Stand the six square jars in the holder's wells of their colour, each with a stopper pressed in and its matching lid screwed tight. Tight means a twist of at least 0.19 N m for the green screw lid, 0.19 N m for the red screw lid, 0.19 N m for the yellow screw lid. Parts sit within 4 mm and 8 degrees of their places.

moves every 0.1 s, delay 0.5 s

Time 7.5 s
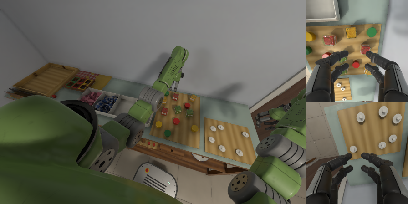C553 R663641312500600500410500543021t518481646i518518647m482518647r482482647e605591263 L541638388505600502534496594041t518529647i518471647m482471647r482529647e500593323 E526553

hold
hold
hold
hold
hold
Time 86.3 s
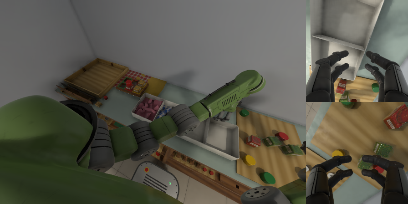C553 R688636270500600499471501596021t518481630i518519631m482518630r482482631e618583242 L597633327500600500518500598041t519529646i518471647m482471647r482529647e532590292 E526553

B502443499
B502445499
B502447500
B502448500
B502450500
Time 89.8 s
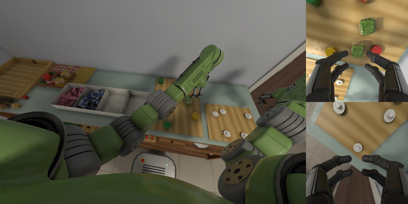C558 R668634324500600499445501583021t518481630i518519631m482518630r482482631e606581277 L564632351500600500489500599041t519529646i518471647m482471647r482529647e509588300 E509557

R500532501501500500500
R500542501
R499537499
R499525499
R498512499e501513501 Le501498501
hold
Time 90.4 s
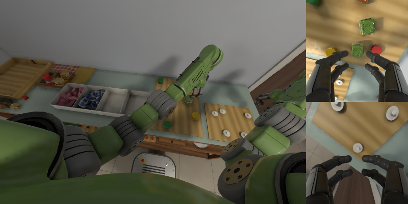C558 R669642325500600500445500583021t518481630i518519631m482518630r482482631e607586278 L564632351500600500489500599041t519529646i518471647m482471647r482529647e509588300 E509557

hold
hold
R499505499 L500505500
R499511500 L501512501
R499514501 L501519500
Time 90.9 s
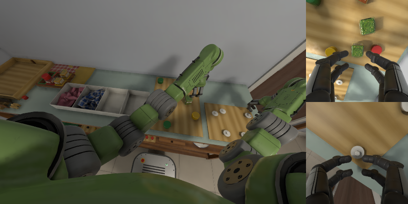C558 R669653325500600500445500583021t518481630i518519631m482518630r482482631e607593277 L564631351500600500489500599041t519529646i518471647m482471647r482529647e509587300 E509557

R499514500t500503500i500497500m500497500r500503500 L500523500
R498511499t500505500i500495500m500495500r500505500 L499522499
R498507498t500505500i500495500r500505500 L498517499t499498500i500503500m500503500r500497500
Rt500504500i500495500m500495500r500505500 L498511499t499492500i500509500m500508500r500491500
Rt500503500i500495500m500495500r500505500 L498507498t500489500i500512500m500512500r500488500
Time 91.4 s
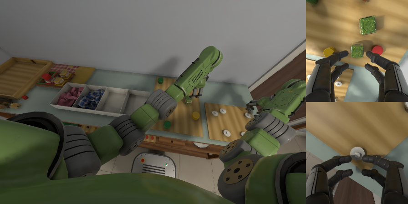C558 R669658325500600500445500583021t518481630i518519631m482518630r482482631e607595278 L565636352499600500489500599041t519529646i518471647m482471647r482529647e509589300 E509557

Rt500499499i500497498m500498499r500502499 Lt500489500i500512500m500512500r500488500
R498498499t500502497i500493495m500495496r500505496 L499501499t500499500i500503499m500503499r500497499
R496491500t500506496i500489493m500491494r500509494 L499500499t500497498i500507497m500505497r500494497
R491483502t500507496 L499498498t500493496i500513494m500510495r500489495
R476479507t500508497i500489495m500492497r500508497 L498490499t500492497m500511496
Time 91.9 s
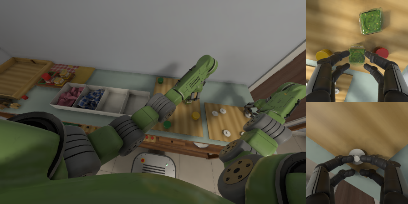C558 R669661325500600500445500583011t518487631i518514631m482512631r482488631e607597278 L565645352500600500489500599027t518522646i518478647m482478647r482522647e509594300 E509557

R460478513t500508496i500488495 L497479499t500492497i500513495r500489496
R449482516 L494461500t500491497i500514495m500512496r500487495
R443487518t500508496i500487494 L489449501t500492498i500512496m500509497r500489496
R442490518 L473452505500502500500t500491497i500514495m500511496r500487495
R442492519 L456465509500503500500t500490496i500516494m500513495r500485494
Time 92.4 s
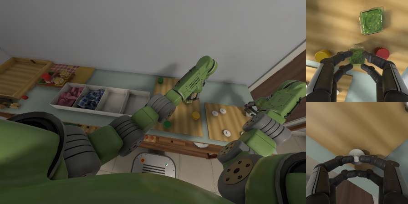C558 R664656327500600501445500583009t518487629i518512630m482506627r482494627e603597277 L565644352499600500489500599021t519519645i518482646m482483645r482517646e509594300 E509557

R442492519 L445479512500503500500t499489496i500517494m500514495r500484494
R442491519 L439489513499503501500i500517493
R442491519 L437494513499503501500
R442491519t500507496i500489493m500494496r500506496e488501505 L438494513499504501500e465488497
R442492519i500489494m500494497 L438494513500504501500
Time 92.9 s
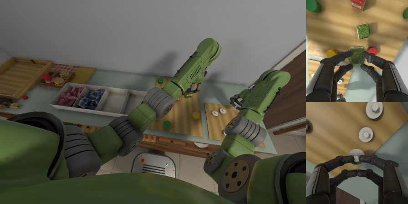C558 R635649337501600501445500583008t518487630i518512631m482506628r482494628e586602278 L555623354500600501491499600020t519518646i518482646m482484645r482517645e503585301 E509557

R443492519r500506497 L438494514500503501500
R443492518 L438496514499503501500
R443491519 L438495514499504501500e473497504
R443491519 L438495514500504501500e474499505
R444491519 L437494514500503501500e475499506
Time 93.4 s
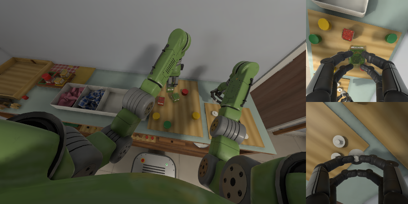C558 R605646348501600500445500583008t518487630i518512631m482506628r482494628e573605280 L523621362501600501497499600019t519518646i518482646m482484645r482517645e484583298 E509557

R444491518 L438493513500503501500e475497507
R444491518 L439494512500503501500e476497509
R444491518e477485516 L439494513500503501500e487499506
R444491518 L440494513500504501500e476494512
R444490518 L442494512500504500500e476492513
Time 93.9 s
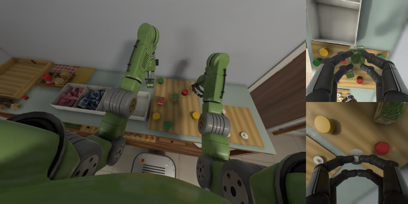C558 R575642359501600500445501583008t518487630i518512631m482506628r482494628e561603286 L490618370501600501504499600019t519518646i518482646m482484645r482517645e469582300 E509557

R444492518t500506497m500495497r500505497 L446495511500503500500e477492512
R445491519i500490494 L459495508501502501500
R446491518 L475496505
R448492517 L490497501
R452495516 L498497499
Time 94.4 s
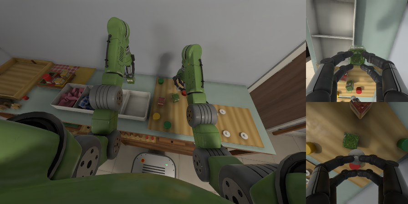C558 R544638369501600499445501583008t518487630i518512631m482506628r482494628e548597295 L458616377501600500511500599019t519518646i518483646m482484645r482517645e456579304 E509557

R466501511
R482506505
R494505502
hold
R502500498
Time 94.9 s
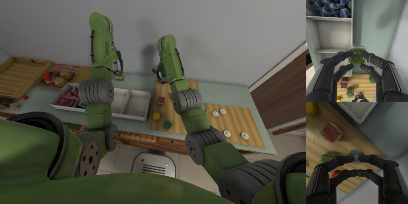C558 R515633379501600499445502583008t518487630i518512631m482506628r482494628e534588306 L445614380500600501512499599019t519518646i518483646m482484645r482517645e451577307 E509557

hold
R501499498
hold
L502498498
L503498498
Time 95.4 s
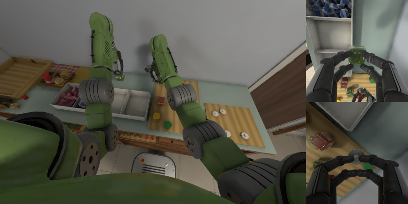C558 R509635381500600500445500583008t518487630i518512631m482506628r482494628e531588308 L445614380500600501512499599019t519518646i518483646m482484645r482517645e451577307 E509557

hold
L502498498
hold
hold
hold
B500503500
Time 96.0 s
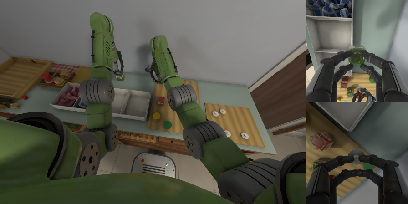C558 R510635381500600500445500583008t518487630i518512631m482506628r482494628e531588308 L446614380500600501512499599019t519518646i518483646m482484645r482517645e451577307 E509557

B500508500
B500513500
B500517500
B500522500
B500527500
B500531499
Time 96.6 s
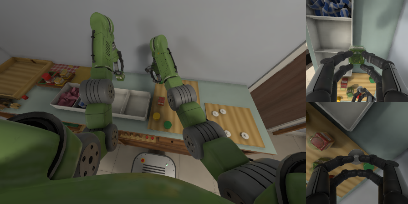C558 R509635381500600500445500583008t518487630i518512631m482506628r482494628e530588308 L445614380500600501512499599019t519518646i518483646m482484645r482517645e450577307 E509557

B500535499
B500539500
Lt500489495i501517493m501513495r501485494 B500542500
B500545500
B500549500
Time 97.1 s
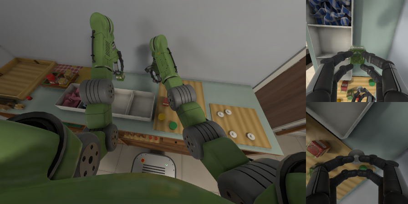C558 R509635381500600500445500583008t518487630i518512631m482506628r482494628e529588308 L445614380500600501512499599019t519518646i518483646m482484645r482517645e449577307 E509557

B500552499
B500555499
B500558500
B500559500
B500561499
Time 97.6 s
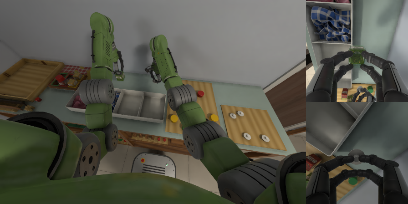C558 R509635381500600500445500583008t518487630i518512631m482506628r482494628e528588308 L445614380500600501512499599019t519517645i518482646m482484645r482517645e448577307 E509557

B500562499
B500564499
B501564500
B501564500
Li501517493m501513495r501485494 B500564499
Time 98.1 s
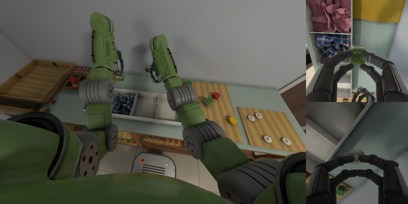C558 R509635381500600500445500583008t518487630i518512631m482506628r482494628e528588308 L446614380500600501512499599019t519517645i518482646m482484645r482517645e448577307 E509557

Lt499489496i501517493m501513495r501485494 B500564499
Li501517493m501513495r501485494 B500564499
Li501517493m501513495r501485494 B500562500
Li501517493m501513495r501485494 B500561500
Li501517493m501513495r501485494 B500560500
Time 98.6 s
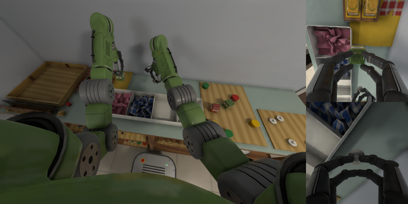C558 R510636381500600500445500583008t518487630i518512631m482506628r482494628e528588308 L446614380500600501512499599019t519517645i518482646m482484645r482517645e448577307 E509557

Li501517493m502513495r501485494 B500558499
Li502517493m502513495r502485494 B500555499
Li502517493m502513495r502485494 B500552499
Li502517493m502513495r502485494 B500549500
Li502517493m502513495r502485494 B500546500
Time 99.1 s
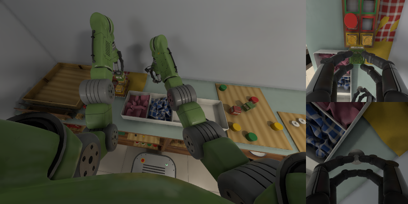C558 R510635381500600500445500583008t518487630i518512631m482506628r482494628e528588309 L446614380500600501512499599019t519518645i518482646m482484645r482517645e448577307 E509557

Li502517493m502513495r502485494 B500542500
Li502517493m502513495r502485494 B500538499
Li502517493m502513495r502485494 B500535499
Li502517493m502513495r502485494 B500531500
Li502517493m502513495r502485494 B500527500
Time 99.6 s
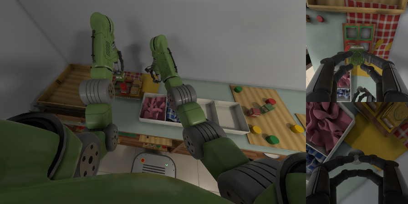C558 R510635381500600500445500583008t518487630i518512631m482506628r482494628e529588308 L446614380500600501512499599019t519518645i518482646m482484645r482517645e449577307 E509557

Li502517493m502513495r502485494 B500522500
Li502517493m502513495r502485494 B500517500
Li502517493m502513495r502485494 B500513500
Li502517493m502513495r502485494 B500508500
Li502517493m502513495r502485494
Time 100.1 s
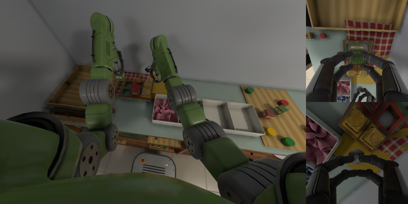C558 R510635381500600500445500583008t518487630i518512631m482506628r482494628e530588308 L446614380500600501512499599019t519518645i518482646m482484645r482517645e451577307 E509557

Li502517493m502513495r502485494
Li502517493m502513495r502485494
Lt499489495i502517493m502513495r502485494
Li502517493m502513495r502485494
Li502517493m502513495r502485494
